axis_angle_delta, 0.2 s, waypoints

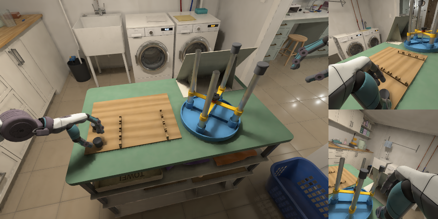R 702 -430 341, 10 38 -92, 75 57 32, 40, tips 22 28 153, 30 88 154, 6 88 154. L 533 346 71, -5 -42 -91, -97 23 -5, 51, tips 22 -23 153, 30 -94 154, 6 -94 154. Base. Head 6 46. Camera 199 8 618, 69 7 -72, 10 -99 0

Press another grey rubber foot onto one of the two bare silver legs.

right position: 0.0 0.0 0.0; gripper: 4.1; thumb: 0.0 -0.1 0.0; index: 0.0 0.0 0.0; middle: 0.0 0.0 0.0
left position: 0.0 0.0 -2.6; rotation: 0.91 -0.21 0.36 0.1; gripper: 5.1; thumb: 0.0 0.0 0.0; index: 0.0 0.0 0.0; middle: 0.0 -0.1 0.0
base: 0.0 0.0 0.0
